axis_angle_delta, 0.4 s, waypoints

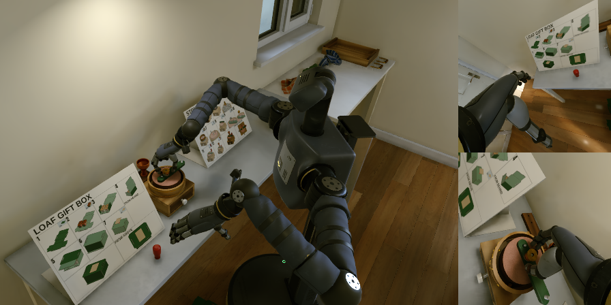R 540 -224 962, -1 0 -100, 100 -10 -1, 41, tips 14 18 124, 24 75 126, 6 75 126, -10 41 61, -21 40 55. L 455 284 1137, 0 0 -100, -98 18 0, 96, tips 15 28 114, 21 -121 114, 4 -122 115, -13 -122 112, -29 -118 91. Base. Camera 545 942 1954, -18 -77 -61, -98 17 7

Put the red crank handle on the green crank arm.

right position: -0.1 -0.1 5.5; gripper: 4.1; thumb: 0.1 0.1 0.0; index: 0.0 -0.1 0.0; ring: 0.0 -0.1 0.5; little: 0.0 -0.1 0.3
left position: 0.0 0.0 0.0; thumb: 0.0 0.0 0.0; index: 0.0 0.0 0.0; middle: 0.0 0.0 0.0; ring: 0.0 0.0 0.0; little: 0.0 0.0 0.1
base: 0.0 0.0 0.0
